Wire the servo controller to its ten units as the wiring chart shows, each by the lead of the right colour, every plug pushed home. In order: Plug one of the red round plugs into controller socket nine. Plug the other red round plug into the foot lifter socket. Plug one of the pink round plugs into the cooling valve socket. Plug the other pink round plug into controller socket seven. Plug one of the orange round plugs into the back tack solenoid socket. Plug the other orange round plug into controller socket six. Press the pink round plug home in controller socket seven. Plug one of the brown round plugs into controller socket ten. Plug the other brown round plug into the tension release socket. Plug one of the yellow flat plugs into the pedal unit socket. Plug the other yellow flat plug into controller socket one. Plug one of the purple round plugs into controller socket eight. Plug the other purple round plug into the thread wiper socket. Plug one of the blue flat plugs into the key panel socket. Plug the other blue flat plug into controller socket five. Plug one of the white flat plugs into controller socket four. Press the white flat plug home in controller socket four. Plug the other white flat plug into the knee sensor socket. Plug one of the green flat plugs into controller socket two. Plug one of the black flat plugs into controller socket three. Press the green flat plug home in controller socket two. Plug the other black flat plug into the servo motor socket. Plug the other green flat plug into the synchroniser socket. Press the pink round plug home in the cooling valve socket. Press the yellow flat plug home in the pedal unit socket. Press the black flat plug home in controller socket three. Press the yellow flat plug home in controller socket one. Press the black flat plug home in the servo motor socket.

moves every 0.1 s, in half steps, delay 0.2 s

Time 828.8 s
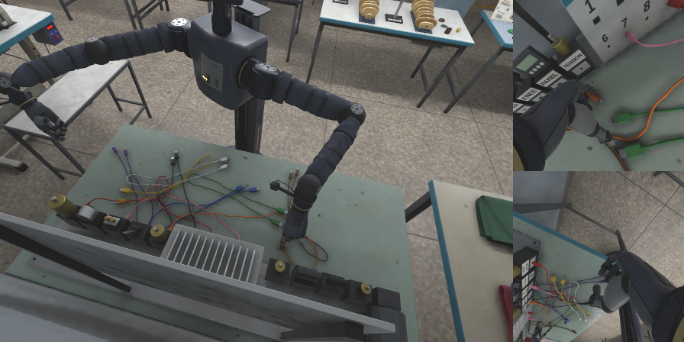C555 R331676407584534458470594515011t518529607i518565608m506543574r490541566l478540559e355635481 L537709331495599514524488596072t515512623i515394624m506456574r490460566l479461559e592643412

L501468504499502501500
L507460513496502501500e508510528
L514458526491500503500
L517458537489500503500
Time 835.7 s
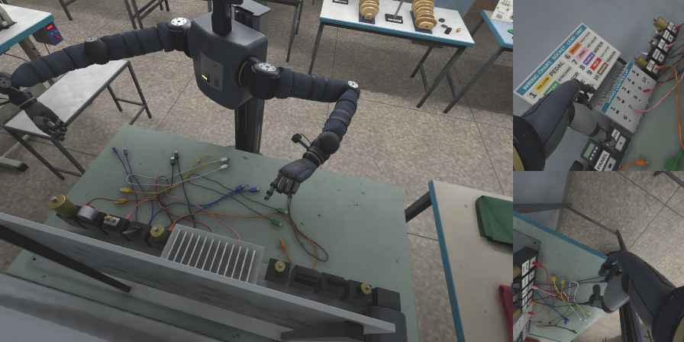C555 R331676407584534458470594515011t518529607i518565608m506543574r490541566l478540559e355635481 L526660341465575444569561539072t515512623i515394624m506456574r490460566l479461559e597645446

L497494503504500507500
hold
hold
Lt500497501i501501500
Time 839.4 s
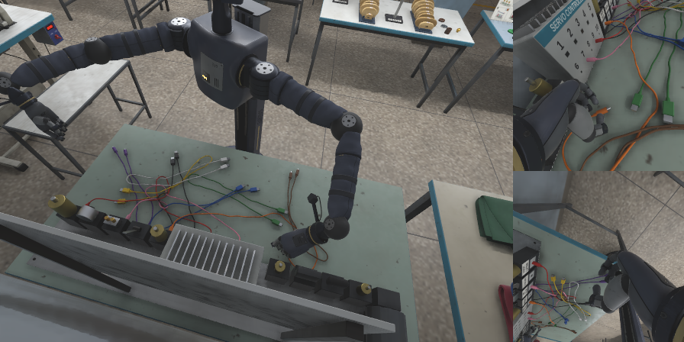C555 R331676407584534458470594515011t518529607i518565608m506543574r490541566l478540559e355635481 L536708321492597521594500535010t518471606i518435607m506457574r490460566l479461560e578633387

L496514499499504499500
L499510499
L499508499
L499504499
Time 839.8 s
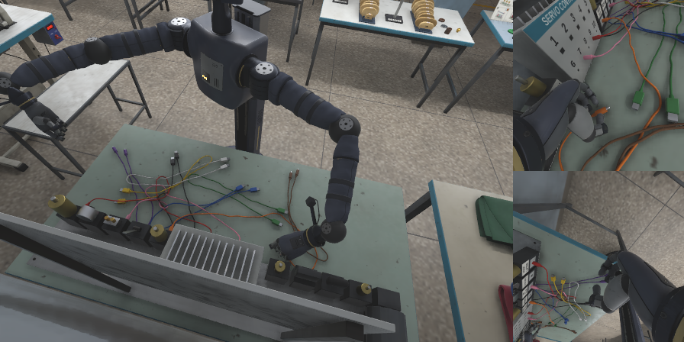C555 R331676407584534458470594515011t518529607i518565608m506543574r490541566l478540559e355635481 L535711320493598521594500533010t518471606i518435607m506457574r490460566l479461560e577633385

hold
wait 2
L500502500
L500504500
L501506499
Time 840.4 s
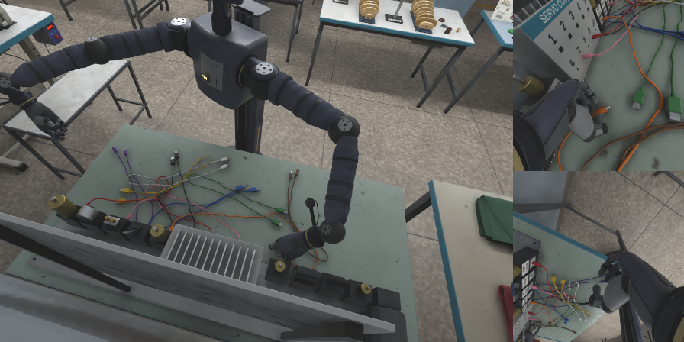C555 R331676407584534458470594515011t518529607i518565608m506543574r490541566l478540559e355635481 L535712320493598521594500533010t518471606i518435607m506457574r490460566l479461560e576633385

L501504499503498500500
L503504500
L501506501
L501506501
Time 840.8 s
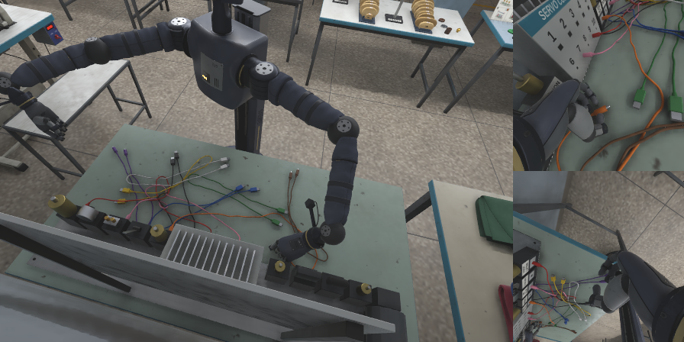C555 R331676407584534458470594515011t518529607i518565608m506543574r490541566l478540559e355635481 L535713320493597522594500534010t518471606i518435607m506457574r490460566l479461560e575634384

L500506500
L500504500
L500504500
L500504500
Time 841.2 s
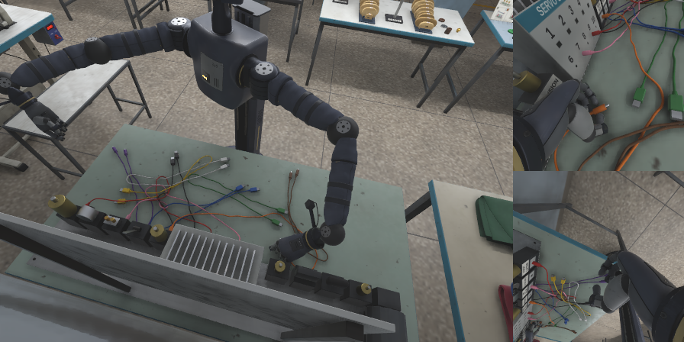C555 R331676407584534458470594515011t518529607i518565608m506543574r490541566l478540559e355635481 L535714320493597522594499534010t518471606i518435607m506457574r490460566l479461560e575634384

L497506500
L497506500
L500506500
L500500500
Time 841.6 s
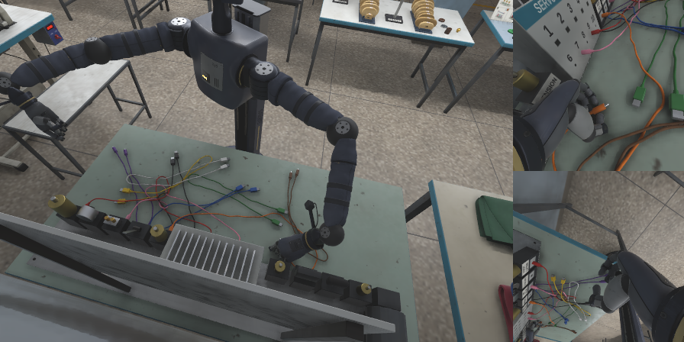C555 R331676407584534458470594515011t518529607i518565608m506543574r490541566l478540559e355635481 L535715320493597522594500534011t518471606i518435607m506457574r490460566l479461560e575634383

hold
hold
hold
hold
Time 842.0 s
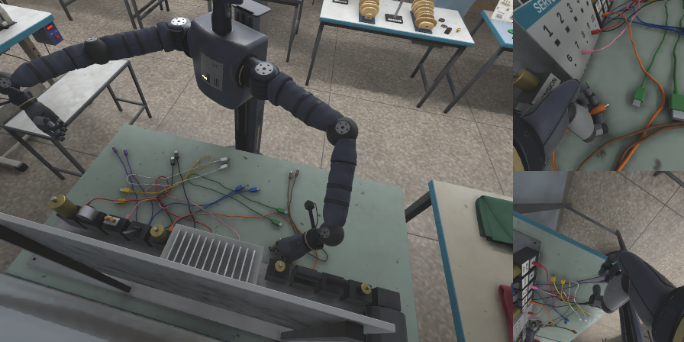C555 R331676407584534458470594515011t518529607i518565608m506543574r490541566l478540559e355635481 L535715320493597522594500534011t518471606i518435607m506457574r490460566l479461560e575634383

hold
Lt499495500i500504500
hold
Lt500496500i501504500
L500500500i500504500
Lt500499500i500504500
Lt500498500i500505500
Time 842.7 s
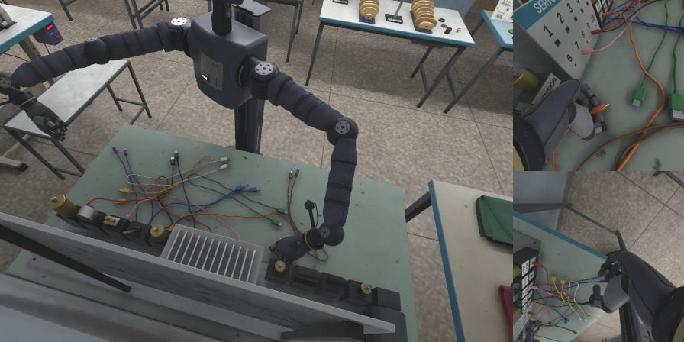C555 R331676407584534458470594515011t518529607i518565608m506543574r490541566l478540559e355635481 L535715320493597522594500534004t517467606i518439607m506457574r490460566l479461560e575634383

Lt500500499i500502499
Lt501492495i502508495m500500498r500500498l500500498
L500502500t502485491i503514491m500500497r500500497
L500502500t502483490i503515490m500500497r500500497l501500497
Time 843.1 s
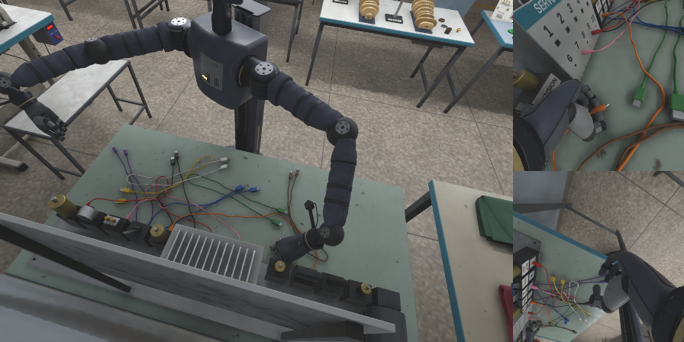C555 R331676407584534458470594515011t518529607i518565608m506543574r490541566l478540559e355635481 L535715320493597522594500534002t517467606i518442608m506457574r490460566l479461560e575634383

Li503516490m500500497r500500497
L500502503t503483491i503516491m500500497r500500497l501500497
Lm500500497r500500497
L501504501m500500497r500500497l500500498
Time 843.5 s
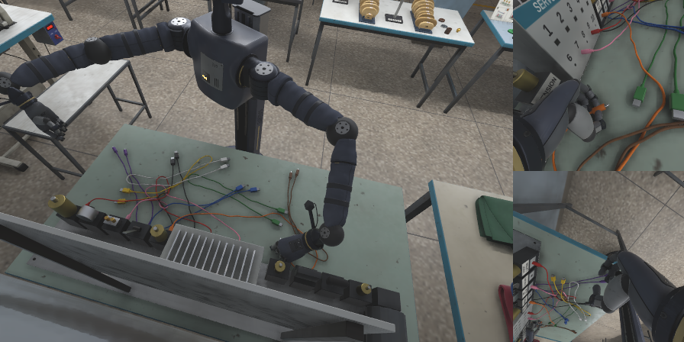C555 R331676407584534458470594515011t518529607i518565608m506543574r490541566l478540559e355635481 L535716320493597522594500534000t517464605i519443606m506457570r490460562l480461556e575634383

L500504500m500500497r500500497l500500498
hold
L500502500m500500497r499499498l500499498
hold
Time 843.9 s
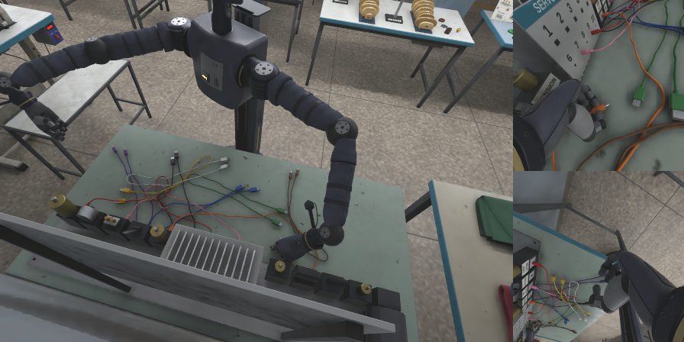C555 R331676407584534458470594515011t518529607i518565608m506543574r490541566l478540559e355635481 L535716320492597522594500534000t518464605i519443607m506456566r491460558l479461553e575634383

hold
Lm500499499r500499499l500499499
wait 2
L500494503m500499500r500498499
L499486504
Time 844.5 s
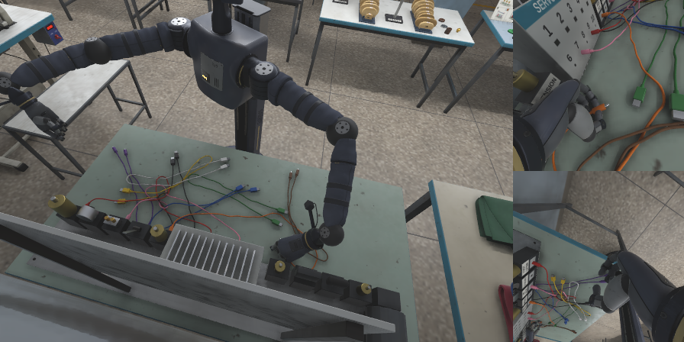C555 R331676407584534458470594515011t518529607i518565608m506543574r490541566l478540559e355635481 L535715320492597522594500534000t518464605i519443607m506456563r490459556l478459551e575634383

L497476508500496500500
L496470513500488500500
L490472518499480501500
L486478523500472500500
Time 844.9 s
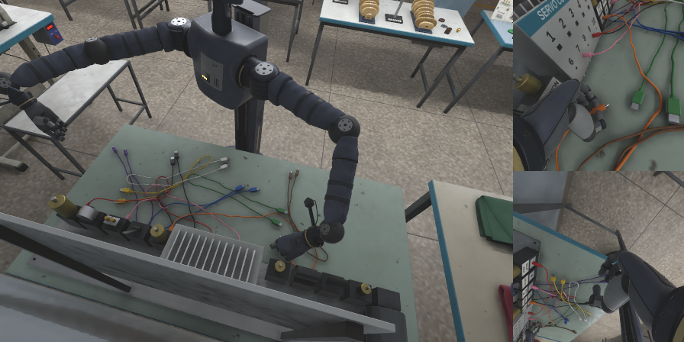C555 R331676407584534458470594515011t518529607i518565608m506543574r490541566l478540559e355635481 L534711321492597522593499537000t518464605i519443607m506455563r490457556l478459551e578633387

L484482524500468500500
L484486524500466500500
L484486524500468500500
L484486521499468501500
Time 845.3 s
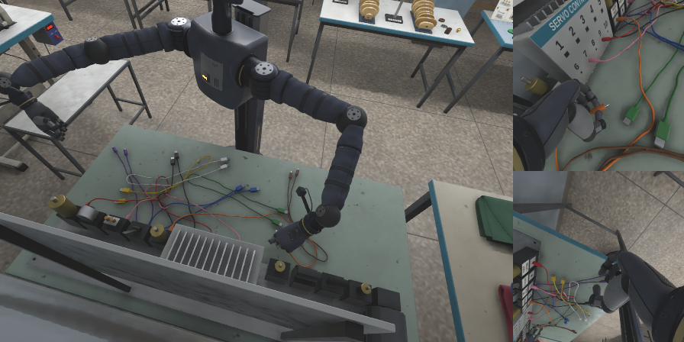C555 R331676407584534458470594515011t518529607i518565608m506543574r490541566l478540559e355635481 L531707326487597519582499557000t518464605i519443607m506455563r490457556l478459551e585631396

L483488520499468501500
L483490520500468500500
L483490517500468500500
L483492514500466500500
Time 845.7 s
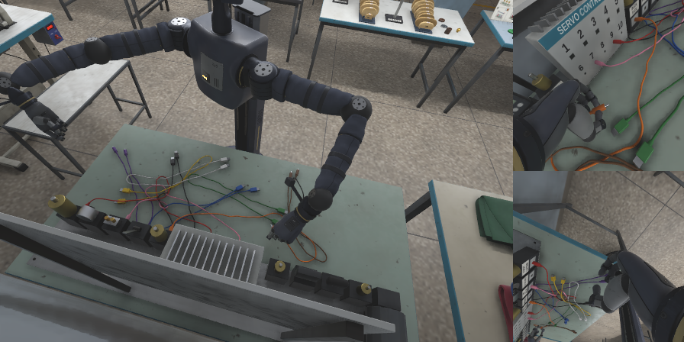C555 R331676407584534458470594515011t518529607i518565608m506543574r490541566l478540559e355635481 L527705330483597515566500575000t518464605i519443607m506455563r490457556l478459551e589627403

L482494513500466500500e501476507
L483496511500468500500
L483496508500468500500
L483498508500468500500
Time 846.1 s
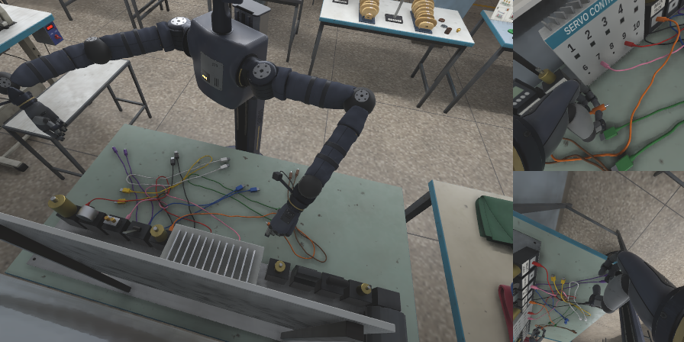C555 R331676407584534458470594515011t518529607i518565608m506543574r490541566l478540559e355634481 L523703333480598510546500589000t518464605i519443607m506455563r490457556l478459551e589621405

L482498504500466500500
L484498504500466500500
L484498504500466500500
L486498503500466500500
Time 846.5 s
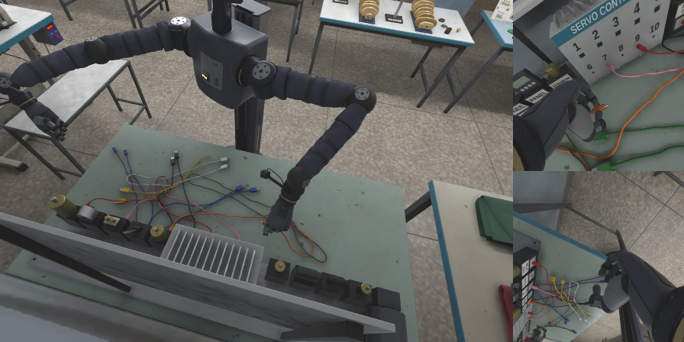C555 R331676407584534458470594515011t518529607i518565608m506543574r490541566l478540559e355634481 L520703334479598505524500597000t518464605i519443607m506455563r490457556l478459551e589621405

L484500501500466500500
L483500503500468500500
L483500506500468500500
L484498504500466500500
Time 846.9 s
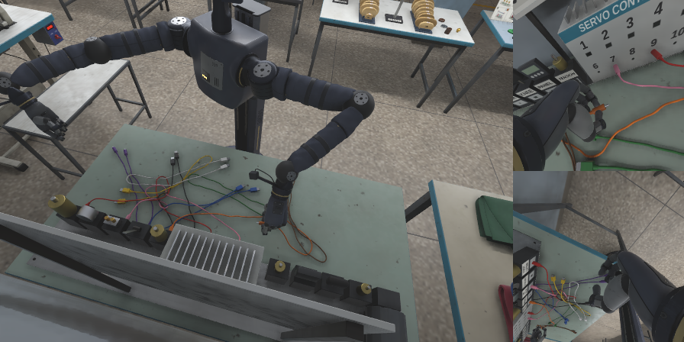C555 R331676407584534458469594515011t518529607i518565608m506543574r490541566l478540559e355634481 L516703335478598500500500600000t518464605i519443607m506455563r490457556l478459551e588625403

L486500503500466500500i504516489l500499500
L486500503500468500500
L484500501500468500500
L486500500500468500500
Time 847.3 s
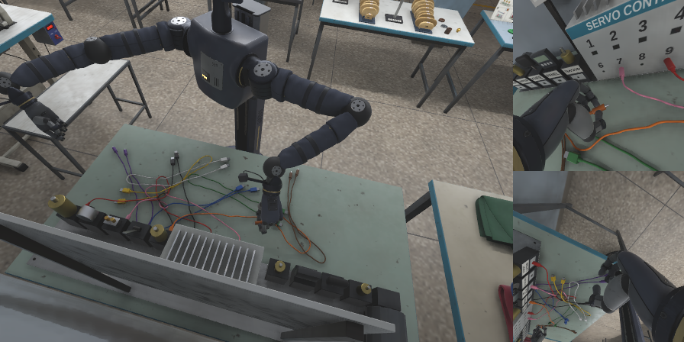C555 R331676407584534458469594515011t518529607i518565608m506543574r490541566l478540559e355634481 L513703335478597494475500597000t518464605i519443607m506455563r490457556l478458551e585628397

L487500499500468500500
L490500496501468499500
L492502494501468499500
L494502494500468500500
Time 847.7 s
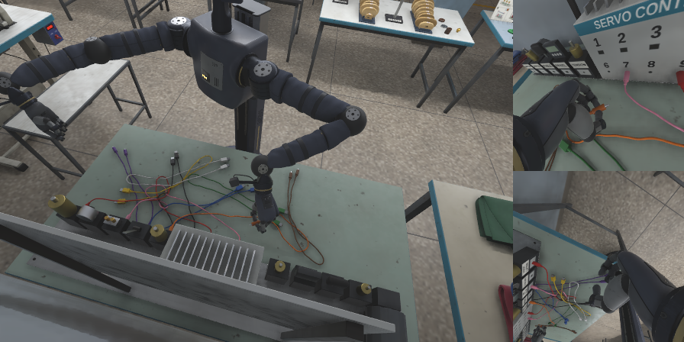C555 R331676407584534458469594515011t518529607i518565608m506543574r490541566l478540559e355634481 L511703334480597489453500588000t518464605i519443607m506455563r490457556l478458551e580630389

L496502493500468500500
L497504491500468500500
L497504489500466500500
L497504489501466499500
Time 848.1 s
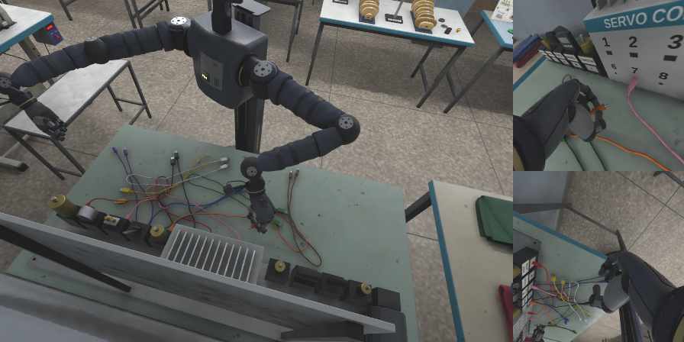C555 R331676407584534458469594515011t518529607i518565608m506543574r490541566l478540559e355634481 L510703333483597485433500575000t518464605i519443607m506455563r490457556l478458551e574633383

L499504487501468499500
L502504484500468500500
L503506483499468499500
L502506484499468499500
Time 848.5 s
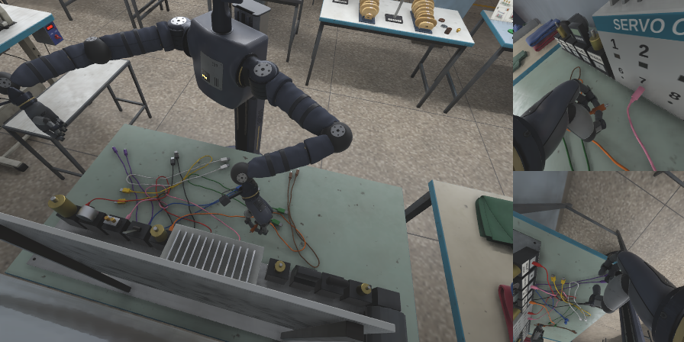C555 R331676407584534458469594515011t518529607i518565608m506543574r490541566l478540559e355634481 L510704330487597482417500556000t518464605i519443607m506455563r490457556l478458551e568635377

L500506483500468500500
L500504480500468500500
L502504482500472500500
L502504484500478500500
